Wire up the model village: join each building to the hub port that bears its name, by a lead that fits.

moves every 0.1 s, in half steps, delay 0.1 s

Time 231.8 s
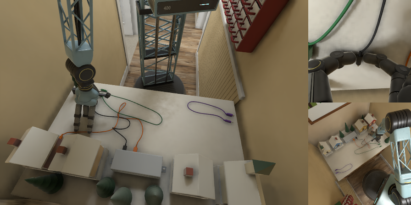C557 R421668342485598491493490401012t500481657i530625656m500516660r470625657e467494380

Rt500503501m500495500
Rt500503501m500495500
Rt500499501m500499500
Rt500501499i500497503m500496497r500497502
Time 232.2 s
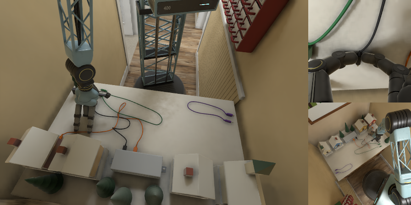C557 R421668342485598491493490401006t500484657i530625656m500513661r470625657e467494380

Ri500494505r500495505
Rt500503499i500494505m500494497r500494505
Rm500495498r500494505
Ri500496503
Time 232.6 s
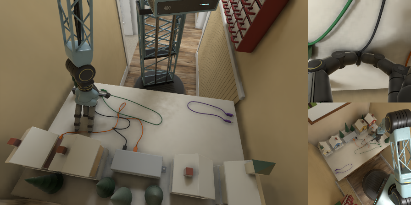C557 R421668342485598491493490401005t500484657i530619661m500512659r470619662e467494380

Ri500496503r500497502
hold
R500498500
R500492500
R501486499
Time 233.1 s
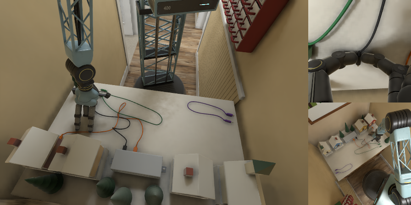C557 R421668342485598491493490401005t500484657i530616664m500512660r470615664e467494380

R501480499
R500472500t500504498i500498501m500494497r500498501
R499468499i500497502m500493497r500497502
R499476499t500505498i500497502r500497502
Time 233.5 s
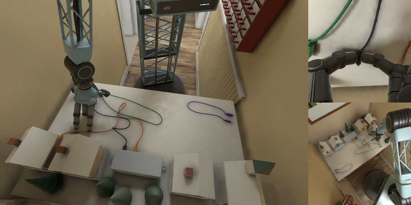C557 R422664342485598491493489401005t500484657i530615665m500512660r470615665e468491381

Ri500494504m500492496r500495504
Rt500506497i500492505m500491496r500493505
Ri500492505r500492505
Ri500492505r500492505
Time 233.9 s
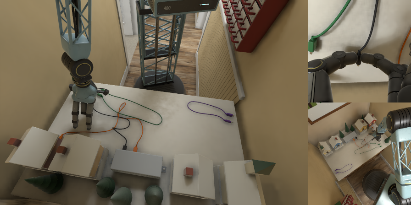C557 R421661342485598491493489401004t500484658i530610668m500511660r470611668e469489382

Ri500492505m500491495r500492504
R504496496500492500500i500492504r500493503
R510490487500478500500
R519482479500462500500t500507496m500490494r500496502
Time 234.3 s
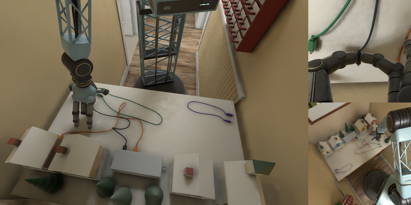C557 R422661342485598490495490401004t500484658i530599675m500511660r470599674e469488383

R527476476501452499500t500508495i500498501m500488493
R529476475501446499500t500509495m500486492
R526476472500442500500t500510494m500484491
R523480466500442500500t500511494m500483490
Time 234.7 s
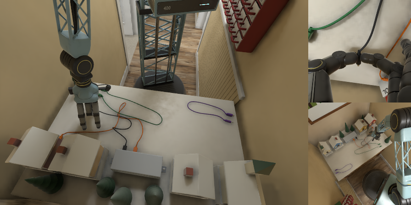C557 R427657337489599487526490404004t500484658i530595676m500511660r470595676e466485387

R523488463500442500500t500512493i500501499m500482489r500501500
R524496462500444500500r500501499e476508512
R522500462499444501500t500513492m500481488
R520500461499444501500m500480487
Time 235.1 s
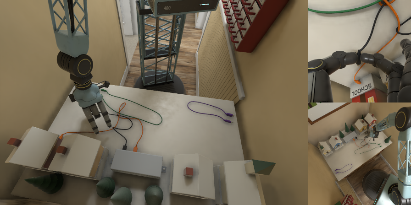C557 R431654330494599484560491420004t500484658i530595676m500511661r470596676e461485391

R519502459499442501500i500499501r500499500
R516506451499442501500
R515512444497444503500
R511518436497448503500
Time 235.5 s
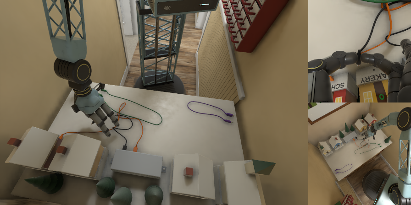C557 R436655320500598483589492456004t500484658i530595676m500511661r470595676e455489392

R508530428499456501500
R506536432497470500500
R506534446497484500500
R503522469497492500500
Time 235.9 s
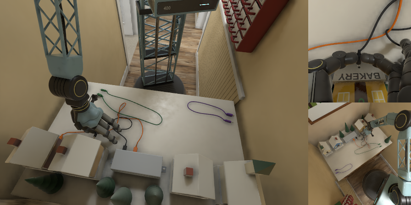C557 R438660306505598483599493487004t500484658i530595676m500511661r470595676e449501389

R502508487
hold
Rt500512493m500481488r500499501
Rt500508495i500498500m500486492r500498501
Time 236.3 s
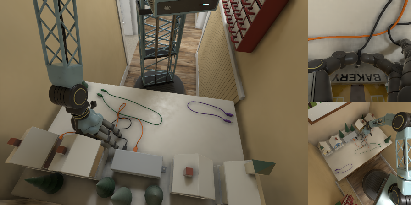C557 R438663302506598482599493490004t500484658i530595677m500511661r470595676e448506387

R499502499t500506497m500489495
R496502496500502500500i500499500m500489494r500499500
R494502494i500501500r500501500
R494502494t500507496
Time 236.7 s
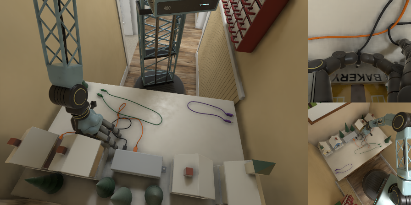C557 R438663302505598482599493490004t500484658i530593677m500511661r470593677e448506387

R496502496500502500500
hold
hold
R500500500
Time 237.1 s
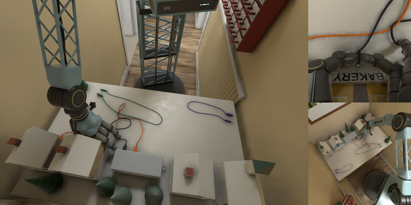C557 R437664301505598482599493489004t500484658i530594677m500511661r470594676e448507387

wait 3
R503500500
R503502500
R504504499
R503502497
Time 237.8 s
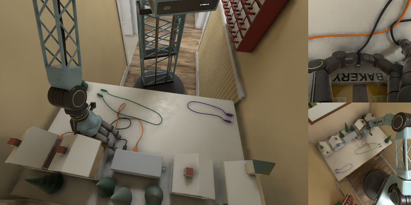C557 R437664301505598482599493489004t500484658i530594677m500511661r470594676e448507387

R501500496
R500500494t500508496i500501499m500487493
R499500496t500507496m500489494
R499500496
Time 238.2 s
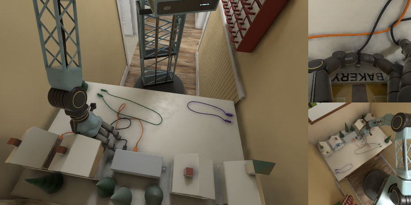C557 R438664300505598482599493489004t500484658i530593677m500511661r470594676e449508386

R499498496i500501500
R499500496t500508496m500487493
R499500496m500488493
Rt500509495m500486492
